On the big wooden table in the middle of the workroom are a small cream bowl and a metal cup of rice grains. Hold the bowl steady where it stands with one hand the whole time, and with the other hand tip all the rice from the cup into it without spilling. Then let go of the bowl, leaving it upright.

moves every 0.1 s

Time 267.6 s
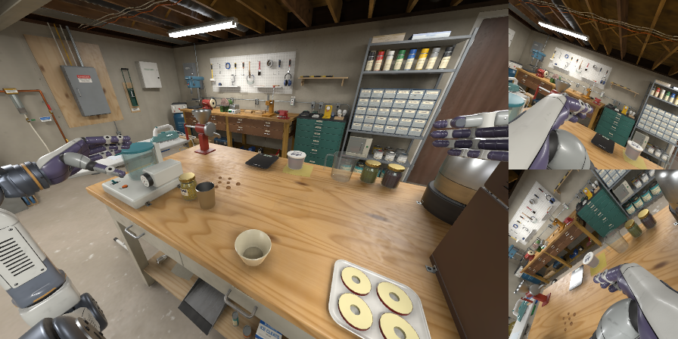C527 R581511314422521559562525574096t515488623i521606624m504606625r487607622l472604602e640554221 L422538350586527544530543415096t515512623i521394624m504394625r487393622l472396602e406615293 E528527

hold
R500498500 L500498500
R500494500e500494500 L500494500e500494500
R500489500e500488500 L500489500e501488500
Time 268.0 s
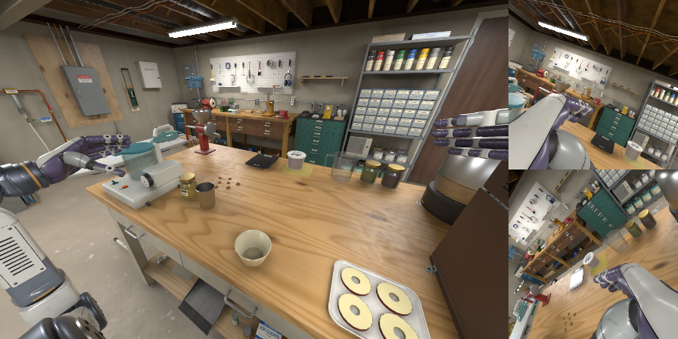C527 R581511314422521559562525574096t515488623i521606624m504606625r487607622l472604602e640555222 L422537350586527544530543415096t515512623i521394624m504394625r487393622l472396602e406616293 E528527

R500483500e500482499 L500483500e501483499
R500478499e500478500 L500478500e499478500
R500472500e499475502 L500473500e497474502
R500473500e499475503 L500473500e497474502
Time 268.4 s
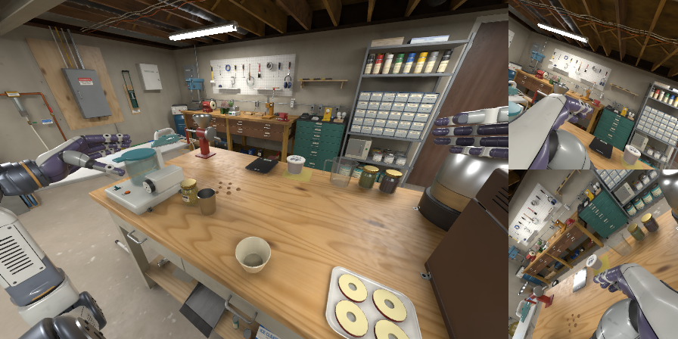C527 R581510314422520559562525574096t515488623i521606624m504606625r487607622l472604602e640555222 L422536350586527544530543415096t515512623i521394624m504394625r487393622l472396602e406616293 E528527

R500476500e500477501 L500476500e499476501
R500479500e500478500 L500478500e500478500
R500478500e500478500 L500478500e500478500
R500477500e500478500 L500477500e499478500
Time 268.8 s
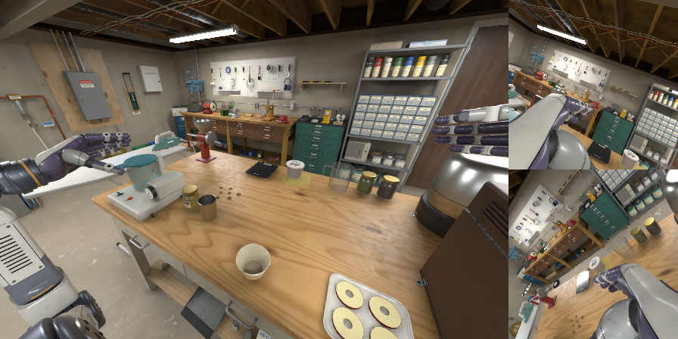C527 R581510314422521559562525574096t515488623i521606624m504606625r487607622l472604602e640555222 L422536350586527544530543415096t515512623i521394624m504394625r487393622l472396602e405615293 E528527

R500478500e500478500 L500478500e500478500
R500479500e500479500 L500479500e500478500
R500480500e500479500 L500480500e501480500
R500480500e500479499 L500480500e501480499
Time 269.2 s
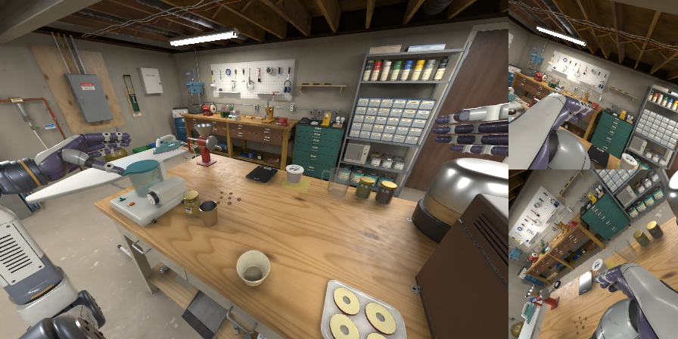C527 R581510314422521559562525574096t515488623i521606624m504606625r487607622l472604602e640554222 L422536350586527544530543415096t515512623i521394624m504394625r487393622l472396602e405615293 E528527

R500480500e500479499 L500479500e501479499
R500477500e500478500 L500477500e500477500
R500477500e500477500 L500477500e500477500
R500477500e500477500 L500477500e500477500
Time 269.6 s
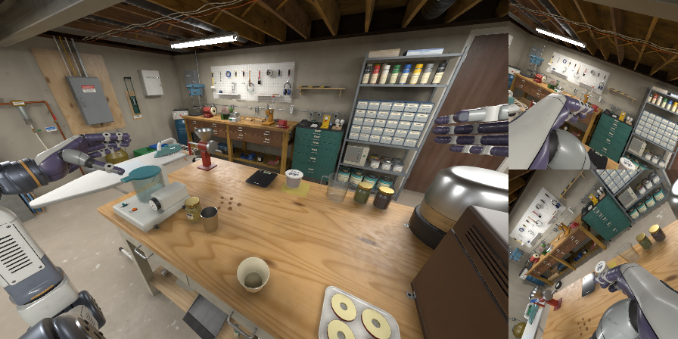C527 R581510314422521559562525574096t515488623i521606624m504606625r487607622l472604602e640555222 L422536350586527544530543415096t515512623i521394624m504394625r487393622l472396602e405615293 E528527

R500478500e500477500 L500478500e500478500
R500478500e500478500 L500479500e500479500
R500480500e500479500 L500480500e501480500
R500483500e501481498 L500483500e503482499
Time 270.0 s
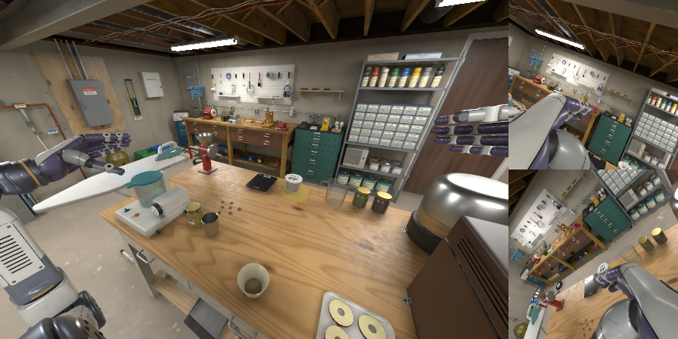C527 R581510314422521559562525574096t515488623i521606624m504606625r487607622l472604602e640555222 L422536350586527544530543415096t515512623i521394624m504394625r487393622l472396602e405615293 E528527

R500488500e501485497 L500488500e504486498
R500494500 L500494500e503493498
hold
hold
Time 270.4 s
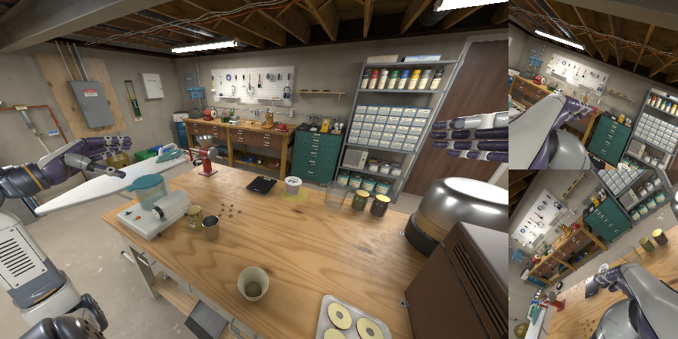C527 R581512314422521559562525574096t515488623i521606624m504606625r487607622l472604602e640554221 L422538350586527544530543415096t515512623i521394624m504394625r487393622l472396602e407616293 E528527

hold
B500502506
B500507518
B500512534
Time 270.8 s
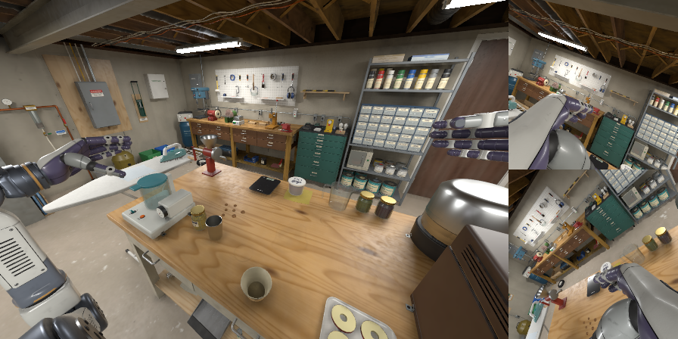C527 R581512314422520559562525574096t515488623i521606624m504606625r487607622l472604602e639554220 L422537350585527544530544415096t515512623i521394624m504394625r487393622l472396602e407616294 E528527

B501518549
B502522561
B503526570
B504528575
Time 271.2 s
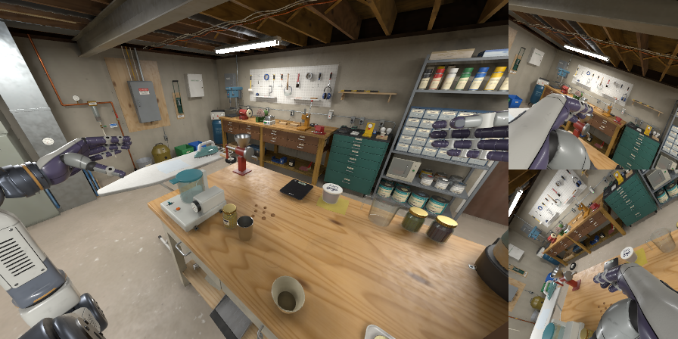C527 R581512314422521559562525574096t515488623i521606624m504606625r487607622l472604602e641554216 L422538350585527544530543415096t515512623i521394624m504394625r487393622l472396602e410615294 E528527

B505528577
B507526574
B508523568
B508520559
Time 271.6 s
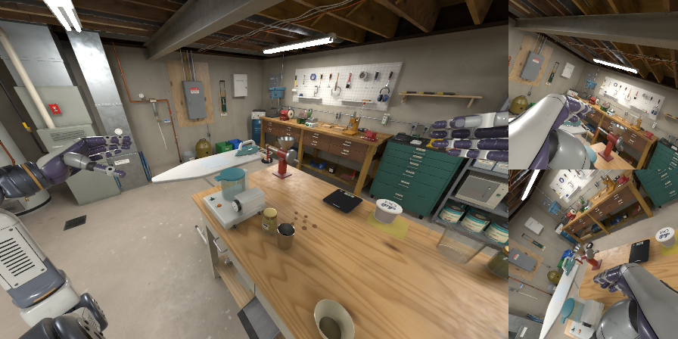C527 R581512314422521559562525574096t515488623i521606624m504606625r487607622l472604602e641554217 L422538350586527544530543415096t515512623i521394624m504394625r487393622l472396602e409615293 E528527

B507516547
B505511534
B503506518
hold
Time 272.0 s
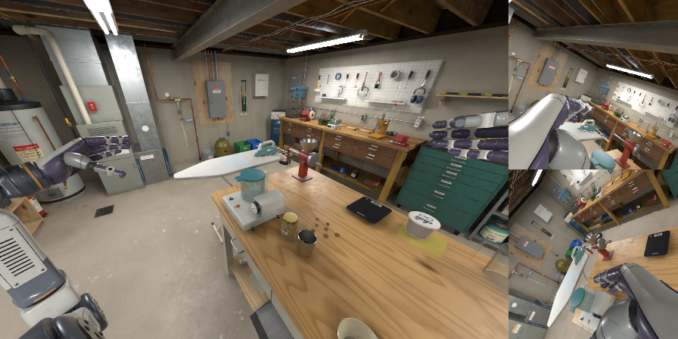C527 R581511314422521559562525574096t515488623i521606624m504606625r487607622l472604602e641554221 L422538350586527544530543415096t515512623i521394624m504394625r487393622l472396602e408615292 E528527

hold
hold
hold
hold
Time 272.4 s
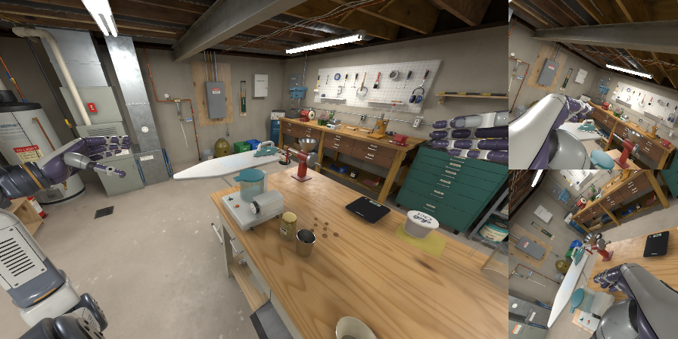C527 R581512314422520559562525574096t515488623i521606624m504606625r487607622l472604602e639554222 L422538350586527544530543415096t515512623i521394624m504394625r487393622l472396602e406615293 E528527

hold
E490507
E465525
E432549
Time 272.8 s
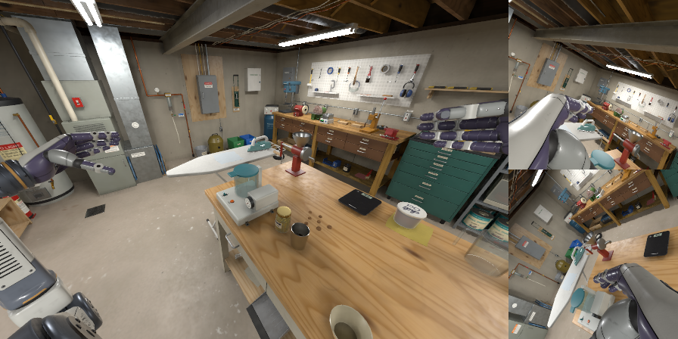C529 R575510319418521554557525578096t515488623i521606624m504606625r487607622l472604602e640553231 L414537344582527550536543417096t515512623i521394624m504394625r487393622l472396602e402614286 E524530

E406567
E399572
E415561
E446539
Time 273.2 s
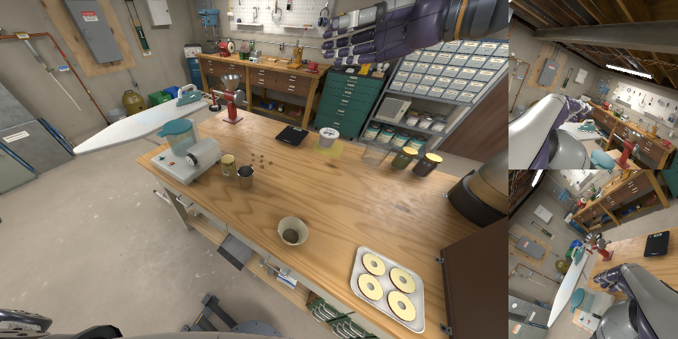C545 R535504342404521519524525594096t515488623i521606624m504606625r487607622l472604602e629547284 L377531305558527577564543436096t515512623i521394624m504394625r487393622l472396602e388608247 E502546

hold
hold
hold
hold
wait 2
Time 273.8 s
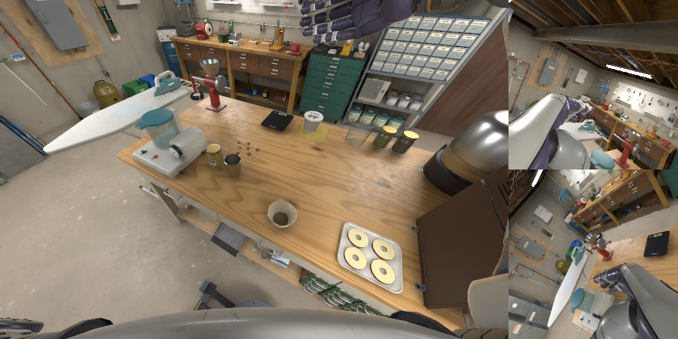C548 R529504344403521514519525595096t515488623i521606624m504606625r487607622l472604602e625546292 L372530298553527580567543440096t515512623i521394624m504394625r487393622l472396602e387607241 E499548

Ri500501500
Rt500495498i500506497m500503498r500501500
Rt497487494i500514492m500510494r500506497l500503498
Rt500481488i500521487m500516490r500511493l500507495
Rt501481486i500520485m500517488r500519487l498515488
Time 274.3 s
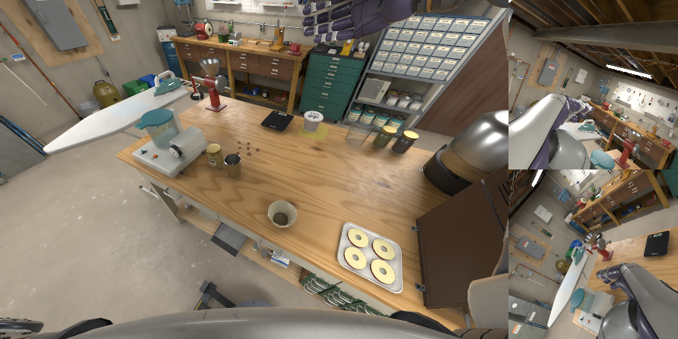C548 R529504344403521514519525595096t514473616i521619618m504618618r487614617l472608600e625546292 L372530298553527580567543440096t515512623i521394624m504394625r487393622l472396602e387607241 E499548

Rt499488489i500515487r500515489l498516485
Rt498494493m500510492
Rt500497497r500507494
Rl499504496
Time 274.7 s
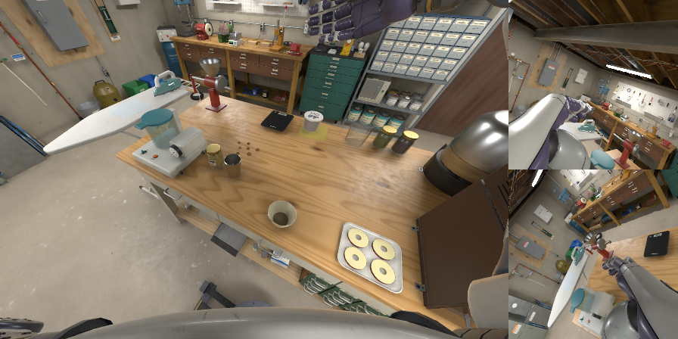C548 R529504344403521514519525595096t514464606i521630607m504630609r487629607l471620589e625546292 L372530298553527580567543440096t515512623i521394624m504394625r487393622l472396602e387607241 E499548

Rm500501499
R500501501t501500500l499504496
R499504502500499499500l499503496
R498508503501498499500
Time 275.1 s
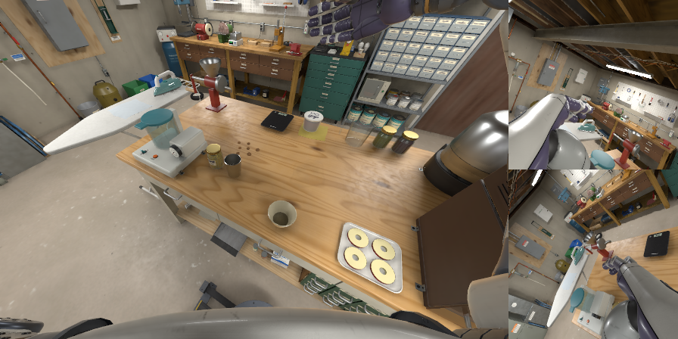C548 R529505345403521513518524595096t515464606i521630607m504630608r487631605l470624585e625547292 L372530298553527580567543440096t515512623i521394624m504394625r487393622l472396602e387607241 E499548

R497512504501497499500e498511503
R497515506501497498500l500501499e495516505
R496519507501496498500e495519505
R495523508502495498500e496522503
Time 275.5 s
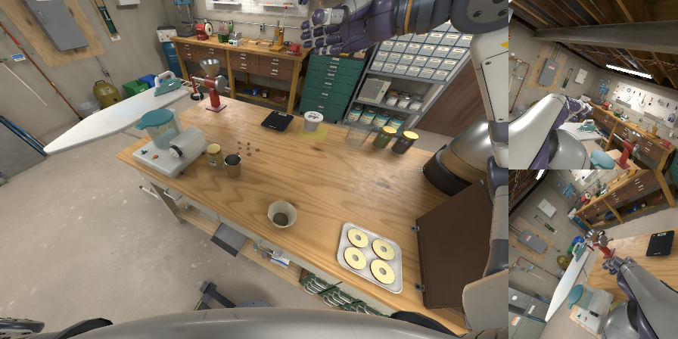C548 R527512347403523508514522597096t515464606i521630607m504630608r487631605l469625583e624552293 L372530298553527580567543440096t515512623i521394624m504394625r487393622l472396602e387607241 E499548

R495528508502495497500e495526503
R496528509503495497500e493529503
R496533509503494498500e492533501
R496537510503494498500e493537498
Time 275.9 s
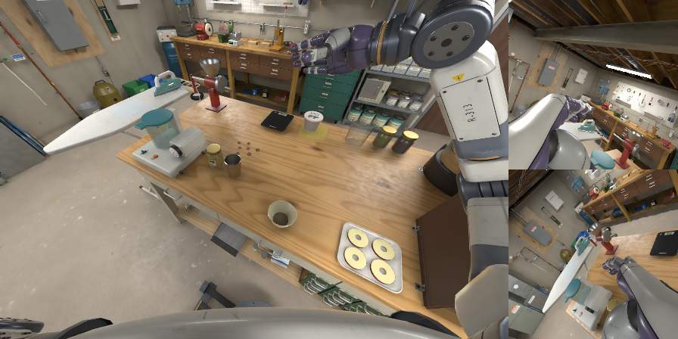C548 R525524350404526501506518598096t515464606i521630607m504630608r487631605l469625583e621564294 L372530298553527580567543440096t515512623i521394624m504394625r487393622l472396602e387608241 E499548

R498540509503494498500e493538495
R499543508504495498500e490541493
R500546508504495498500e491543489
R500549507504496499500e490543485
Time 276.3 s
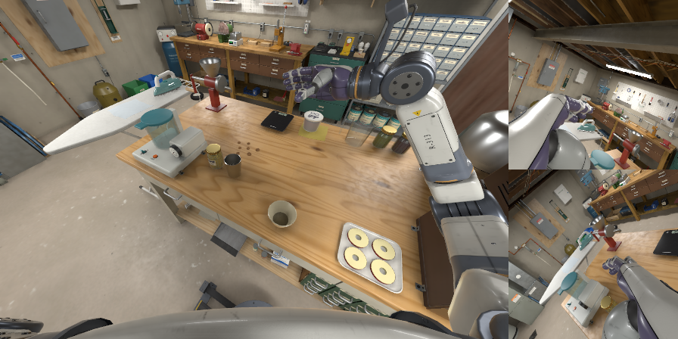C548 R525542353405529496499513599096t515464606i521630607m504630608r487631605l469625583e618580292 L372530298553527580567543440096t515512623i521394624m504394625r487393622l472396602e387607241 E499548

R503551505504497499500e490543480
R504553503504497498500e490544476
R506556501504498498500e489543472
R508556500504499498500e489541469
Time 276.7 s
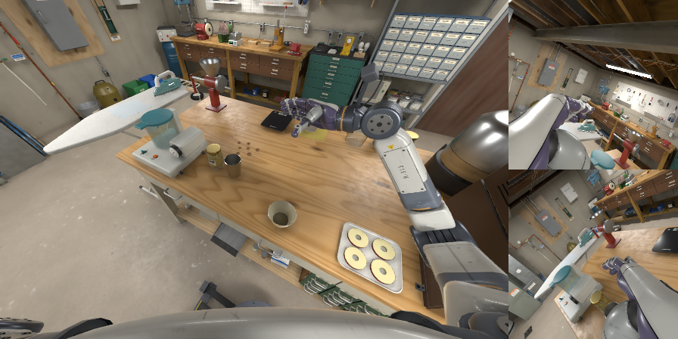C548 R527564354405532494496507600096t515464606i521630607m504630608r487631605l469625583e613598282 L372530298553527580567543440096t515512623i521394624m504394625r487393622l472396602e387608241 E499548

R510558497504501498500e489539464
R511558495503501497500e490536461
R512559491503502496500e489532459
R514558489502502496500e489528457
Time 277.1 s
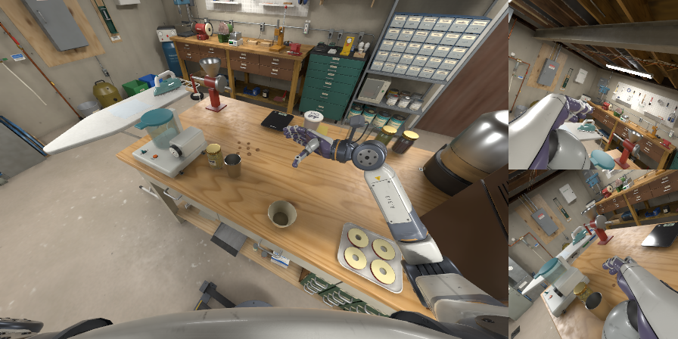C548 R532588352407536498498502600096t515464606i521630607m504630608r487631605l469625583e609612267 L372530298553527580567543440096t515512623i521394624m504394625r487393622l472396602e387607241 E499548

R515557486502503495500e490524455
R516555485501503494500e490520456
R516553483501503494500e491516457
R516550481501503494500e491513458
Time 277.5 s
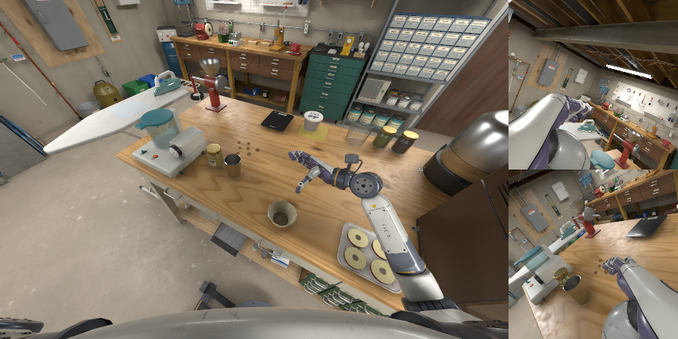C548 R538610346410543502502500600096t515464606i521630607m504630608r487631605l469625583e604621249 L372530298553527580567543440096t515512623i521394624m504394625r487393622l472396602e387608241 E499548

R516547479500503493500e492510459
R515543479500503493500e492506462
R515538480500502494500e494503466
R514533481500502494500e494502470
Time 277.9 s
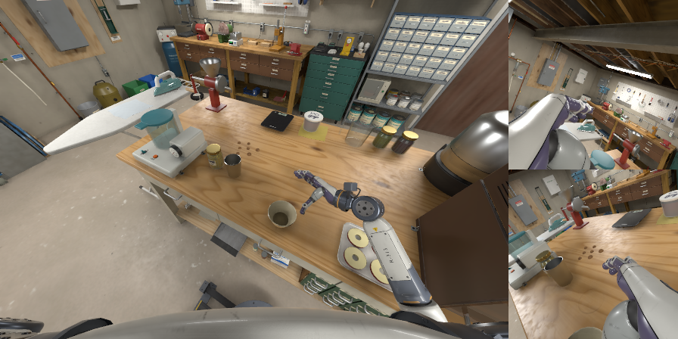C548 R545627337414551506506500600096t515464606i521630607m504630608r487631605l469625583e601624233 L372530298553527580567543440096t515512623i521394624m504394625r487393622l472396602e387608241 E499548

R512529482499501495500e495501474
R509523485499501495500e496500479
R508518488499501496500e497499484
R505512491e498500488
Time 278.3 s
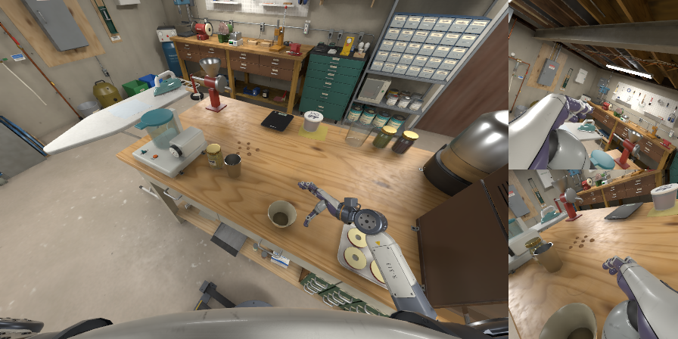C548 R549636332417556507508500600096t515464606i521630607m504630608r487631605l469625583e599624224 L372530298553527580567543440096t515512623i521394624m504394625r487393622l472396602e387608241 E499548

R503508495e499500493
R501504498500500499500
hold
hold
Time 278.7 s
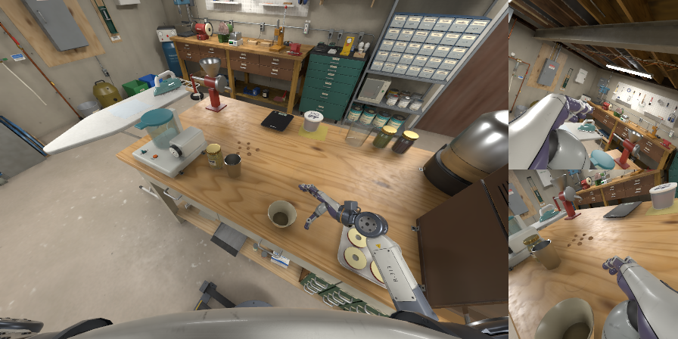C548 R549638331418557507508500600096t515464606i521630607m504630608r487631605l469625583e599624222 L372530298553527580567543440096t515512623i521394624m504394625r487393622l472396602e387607241 E499548

R494504497 L499513510497500496500
R486508495 L498526520494500493500
R479512494 L497538530491501490500
R476512495 L497543536489501488500
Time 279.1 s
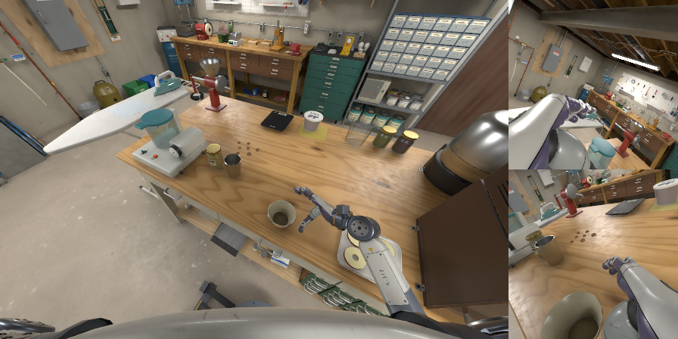C548 R545640329418557507508500600096t515464606i521630607m504630608r487631605l469625583e596625221 L372539305556528578570533437096t515512623i521394624m504394625r487393622l472396602e390611240 E499548

R475515496 L501548541487501487500
R476517498e488504499 L506549542487500488500
R479516499e496502502 L511548543486500488500
R483513499e498501502 L515546543486500488500
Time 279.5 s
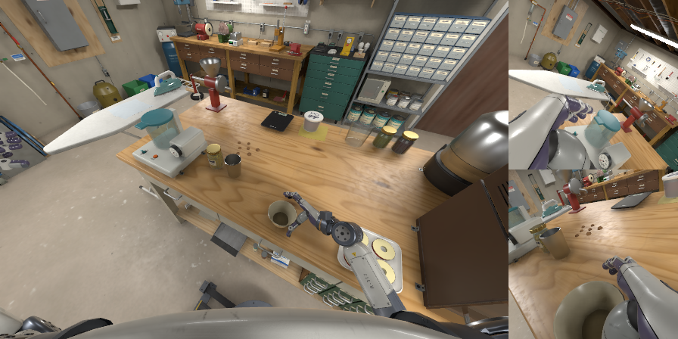C548 R534647328418557506508500600096t515464606i521630607m504630608r487631605l469625583e592627221 L375561324563532570573505432096t515512623i521394624m504394625r487393622l472396602e395615239 E499548

R487510500e499501502 L520545543485499489500
R489508500e500501503 L523545542485499490500
R494505500e501500502 L528545540485499492500
R498502500 L533544539485499492500
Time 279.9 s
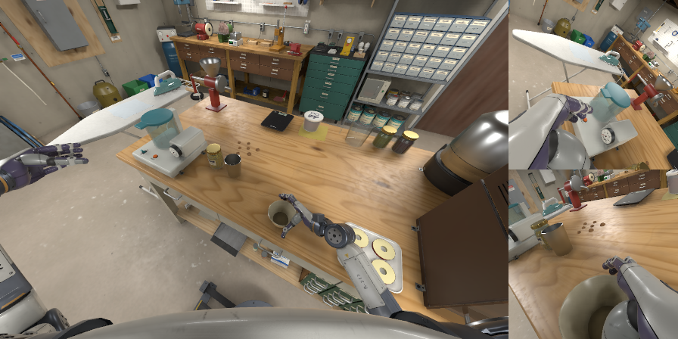C548 R531650328418557507508500600096t515464606i521630607m504630608r487631605l469625583e592627221 L386580341567538564573481434096t515512623i521394624m504394625r487393622l472396602e398617242 E499548

L538542537484499493500
L540539535484499494500
L543537533485499496500
L546536530485498498500
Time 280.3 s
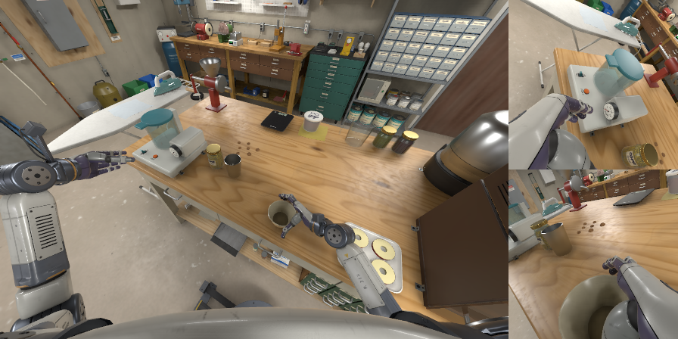C548 R530650328418557507508500600096t515464606i521630607m504630608r487631605l469625583e592627221 L403596354570545555571462441096t515512623i521394624m504394625r487393622l472396602e400618249 E499548

L548535526486498499500e516505525
L550534522486498500500
L552532518487497502500
L553531515488497504500
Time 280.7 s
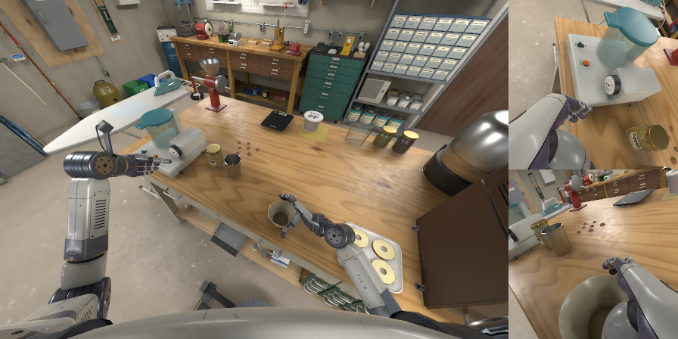C548 R530650328418557507508500600096t515464606i521630607m504630608r487631605l469625583e592627221 L423610362567556548574452453096t515512623i521394624m504394625r487393622l472396602e407620258 E499548

L555531514489496505500
L558531514490495507500
L559529512493494509500
L561528510495493511500
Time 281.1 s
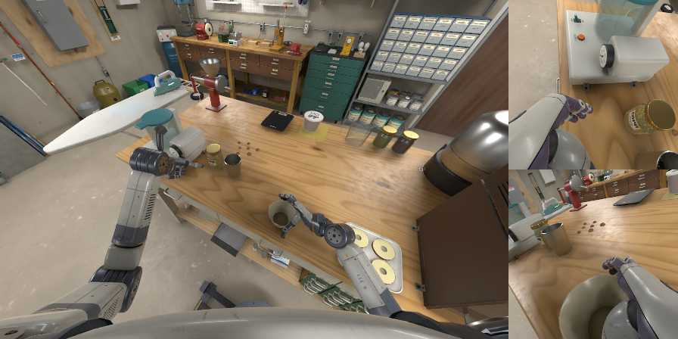C548 R530650328418557507508500600096t515464606i521630607m504630608r487631605l469625583e592627221 L446623367557568545582455464096t515512623i521394624m504394625r487393622l472396602e419623267 E499548

L561527507499491514500e539507514
L562525505504488516500e534504512
L559522504512485518500e523500513
L553519504518483518500e523498512
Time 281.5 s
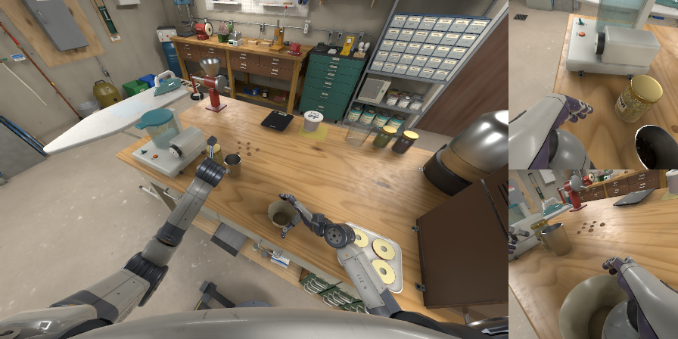C548 R530650328418557507508500600096t515464606i521630607m504630608r487631605l469625583e592627221 L469633370531574560595479477096t515512623i521394624m504394625r487393622l472396602e433624272 E499548

L541515503523484516500e526501505
L529510502523486512500e527504499
L517507501521489508500
L508504502517492505500
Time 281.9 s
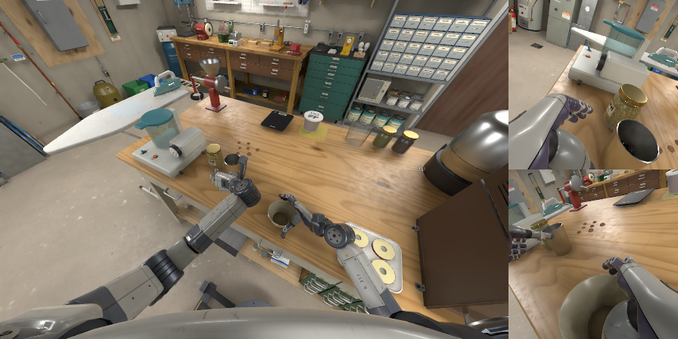C548 R530650328418557507508500600096t515464606i521630607m504630608r487631605l469625583e592627221 L479636372507555583600498492096t515512623i521394624m504394625r487393622l472396602e443625273 E499548

L502503501510496503500
hold
hold
hold
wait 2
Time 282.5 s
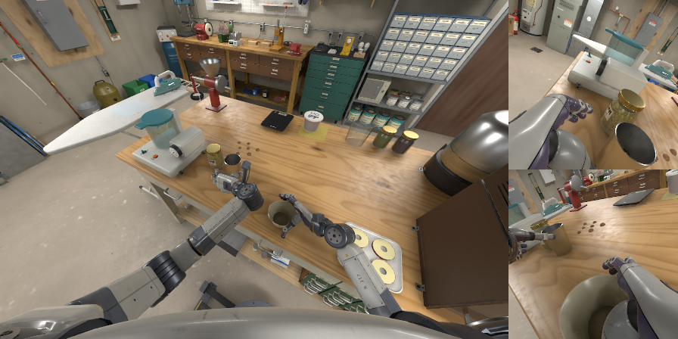C548 R530650328418557507508500600096t515464606i521630607m504630608r487631605l469625583e592627221 L479636372505550587600500494096t515512623i521394624m504394625r487393622l472396602e444625273 E499548

hold
R501500500
hold
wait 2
Rt500508507i500487510m500488510r500487510l503490511 L500507512
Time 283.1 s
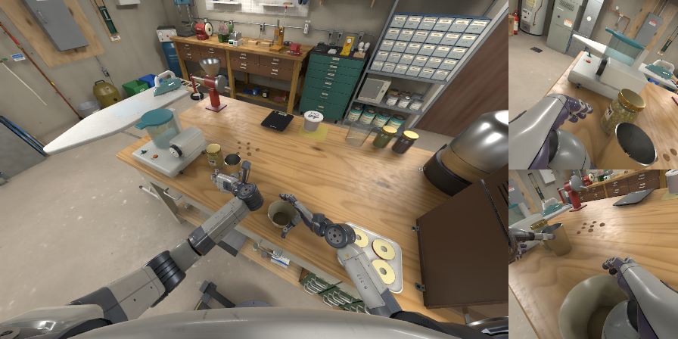C548 R531650328418557507508500600096t515464607i521630607m504630608r487631605l469625583e592627221 L479636372505550586600500494096t515512623i521394624m504394625r487393622l472396602e444626273 E499548

Rt500512510 L500514523
Ri500487510m500487510r500487510l502489511 L500518531
Rt500505504i500487508m500487508r500488508l500489509 L500518531
Rt500494495i500490506m500487507r500488507l500489508 L500517529e511489519
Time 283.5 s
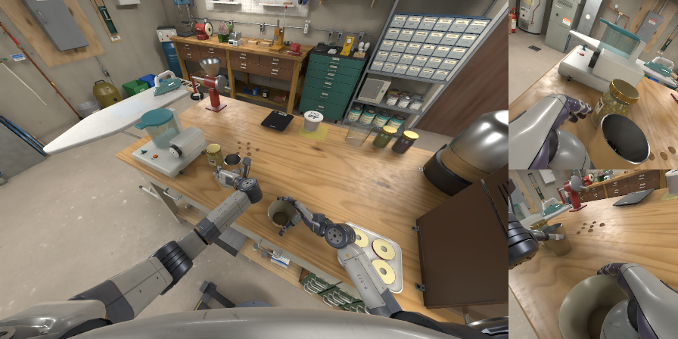C548 R531650328418557507508500600096t515473615i522616619m504613621r487614618l472610598e592627221 L479643384505550587600500494096t515512623i521394624m504394625r487393622l472396602e449623278 E499548

Rt500494495i500498501m500494503r500494503l500494505 L501515524e510489517
R499501499t500500499i499500499m500503497l500499500 L502511519e510490514
Rt500507504m500506496 L501509513
Rt500508505i499498501m500503499r500499501l500499500 L501505507
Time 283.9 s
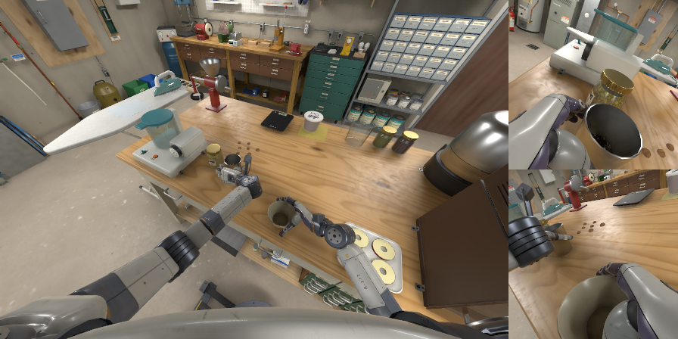C548 R531650328418557507508500600096t515473614i521615619m504613620r487610619l472605602e592627221 L480648391505550587600500494096t515512623i521394624m504394625r487393622l472396602e453619284 E499548

Rt500503502i499495503
Rt500502501i500494503m500497502r500497502l499500500
Rt500503501i500493503m500496502r500497501l499501500
Rr500497501
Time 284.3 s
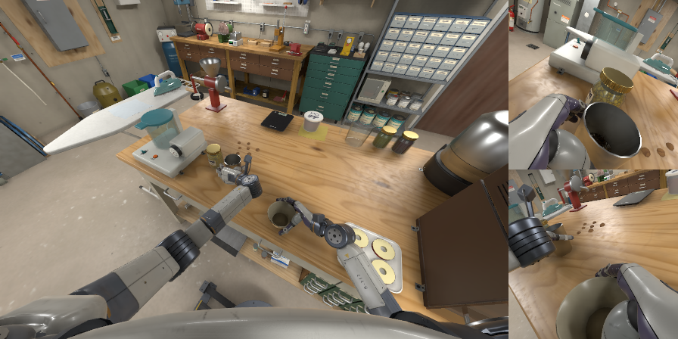C548 R531650328418557507508500600096t515477616i522611621m504610623r487607621l472603603e592627221 L480648391505550587600500494096t515512623i521394624m504394625r487393622l472396602e453619284 E499548

Rt500503501i499494502m500497501r500497500l500501500 Lt500489501i500511501m500512500r500512500l500509505
Rt500502501i499495503m500498501
Ri499495503 Lt500487501i500513501m500512500r500512500l501509504
Lt500488500i500511500m500512500r500512500l501509503
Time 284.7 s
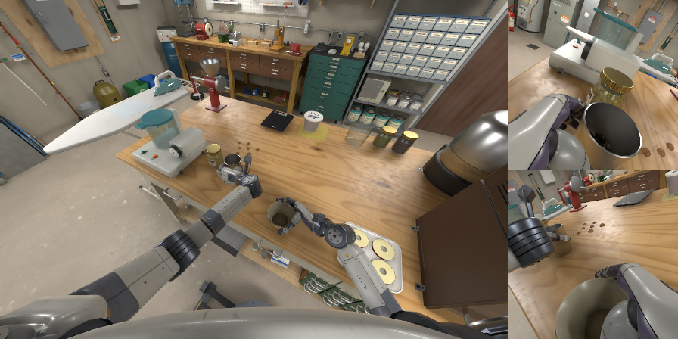C548 R531650328418557507508500600096t515479617i522612622m504608624r488604621l472601604e592627221 L480648391505550586600500494078t515500624i521407626m504406625r488406622l472406607e453619284 E499548

Lt500487500i500512500m500512500r500512500l500509502
Ri498494502 Lt500501500i500510500m500512500r500512500l500510502
Lt500498500i500499500m500501500r500504500l500504501
Lt500487500i500503500
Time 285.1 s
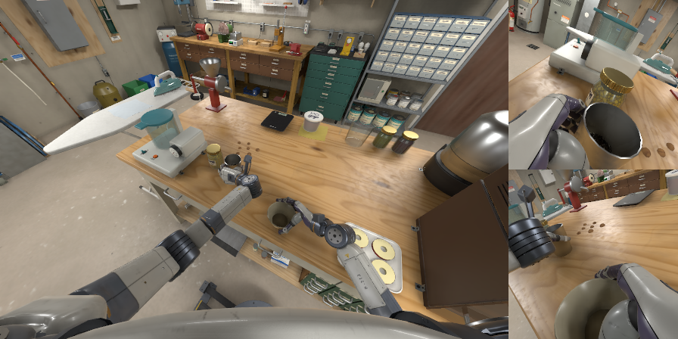C548 R531650328418557507508500600096t515480617i522610622m504608624r488604621l472601604e592627221 L480648391505550586600500494070t515499624i521413626m504415626r488418622l472415609e453619284 E499548

Lt501473499i500505500m500500499
Lt501469497i499512499m500505499r500503500
Lt501473498i499514500m500508499r500505499
Lt501474497i499517499m500510499l500502500
hold
Lr501506500
